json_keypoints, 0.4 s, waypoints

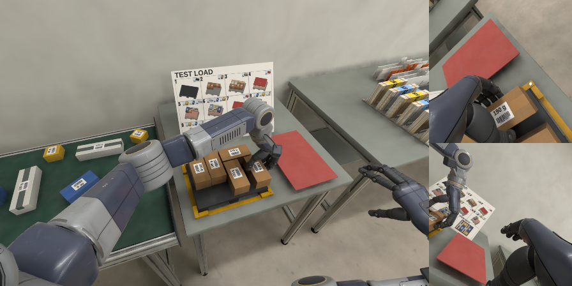R 431 -360 171, 64 30 -71, 64 30 71, 96, tips 15 -12 123, 21 106 124, 4 106 125, -13 107 122, -28 104 102. L 546 -89 80, -14 31 -94, -39 86 34, 58, tips 15 -10 125, 21 -83 125, 4 -83 125, -13 -83 122, -28 -85 109. Base. Camera 113 8 643, 68 9 -73, 12 -99 0
{"right": {"points": [354.1, -396.1, 255.5, 393.8, -377.3, 129.6, 468.0, -342.4, 211.7], "thumb": [15.0, -12.0, 123.1], "index": [21.1, 105.7, 124.2], "middle": [4.0, 106.2, 125.3], "ring": [-12.5, 106.7, 121.6], "little": [-28.1, 104.4, 102.2]}, "left": {"points": [562.3, -126.6, 192.7, 530.7, -56.0, 93.1, 561.0, -122.6, 66.7], "thumb": [15.2, -10.2, 124.5], "index": [21.4, -83.0, 125.2], "middle": [4.0, -83.0, 125.3], "ring": [-12.8, -83.0, 121.6], "little": [-27.9, -85.2, 109.1]}, "base": [0.0, 0.0, 0.000]}

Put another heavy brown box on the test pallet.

{"right": {"points": [354.1, -395.2, 255.9, 393.7, -376.7, 130.0, 467.9, -341.6, 212.0], "thumb": [14.9, -11.9, 123.1], "index": [21.1, 105.6, 124.2], "middle": [3.9, 106.2, 125.3], "ring": [-12.6, 106.7, 121.6]}, "left": {"points": [556.4, -113.2, 193.3, 525.0, -42.8, 93.6, 555.2, -109.1, 67.3], "thumb": [15.2, -10.4, 124.5], "index": [21.4, -82.7, 125.2], "middle": [4.1, -82.2, 125.4], "ring": [-12.8, -83.2, 121.6], "little": [-27.9, -84.8, 109.0]}}
